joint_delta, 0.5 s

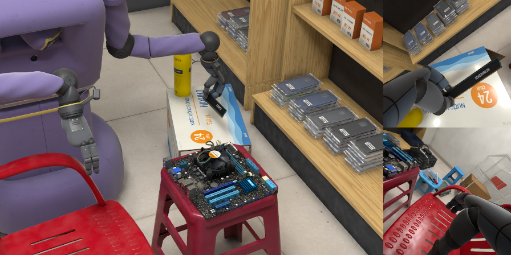R joints 104 3 -106 100 -141 85 -73, 569 54 550, 0 0 -100, 100 0 0, 83, tips 17 -11 104, 26 92 107, 7 92 107. L joints 6 2 74 98 18 -90 29, 189 563 373, 9 -53 -84, 15 -83 54, 0, tips 16 -31 105, 26 -45 106, 7 -45 106. Torso joints 32. Camera 1852 -184 1602, -74 31 -60, 38 92 0

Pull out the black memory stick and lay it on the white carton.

L496557517275545612424501t503480492i500515491m500509495
